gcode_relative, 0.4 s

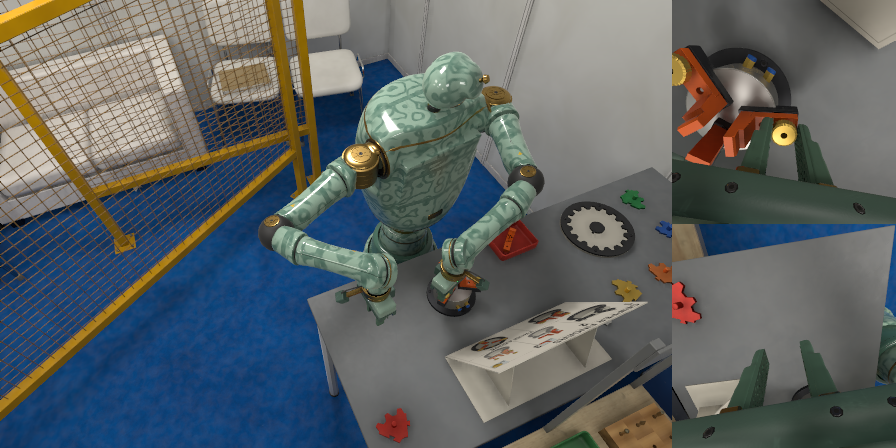R 403 -408 1053, 0 1 -100, -100 5 0, 35. L 413 -171 952, -1 0 -100, 21 -98 0, 25. Base. Camera 827 -711 2093, -55 28 -79, 50 86 -5

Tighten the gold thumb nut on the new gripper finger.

T2 G91 G1 X-0.8 Y0.6 Z-0.4 A-0.4 B-0.3 C-45.7 S20.6
